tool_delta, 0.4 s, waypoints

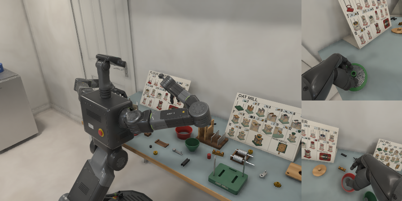R 115 729 1392, -17 94 29, 86 0 50, 18, tips 15 24 124, 15 70 126, 6 43 74, -10 40 66, -21 39 59. L -296 971 1893, 20 88 -43, -91 0 -42, 20, tips 15 -22 124, 15 -71 125, 6 -43 74, -10 -40 66, -22 -39 59. Base. Camera 991, -3 46 89, 100 6 0

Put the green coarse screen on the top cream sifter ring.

R500500500500500500501i500499499m500500500r500500499l500500500 L499500502500500500493t501495500i500505500m500500499r501500500l500500500 B500500500
